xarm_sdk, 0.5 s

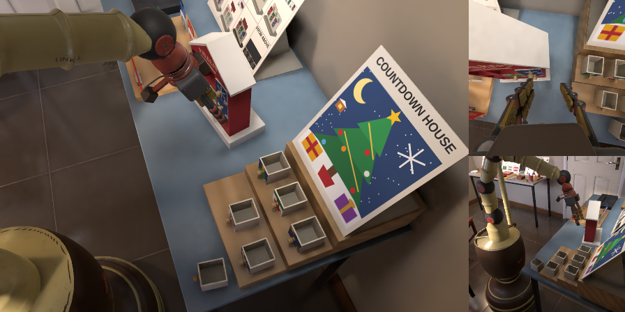R 610 186 979, 36 7 -93, 20 -98 0, 61. Base. Camera 474 -325 1639, 18 48 -86, 94 -35 0
arm.set_servo_cartesian([610.1, 186.1, 979.1, -180.0, -21.6, 11.4])
arm.set_gripper_position(394)
base.move(0.0, 0.0, 0.0)

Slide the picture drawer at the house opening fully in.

arm.set_servo_cartesian([608.6, 178.0, 976.5, -180.1, -21.7, 11.2])
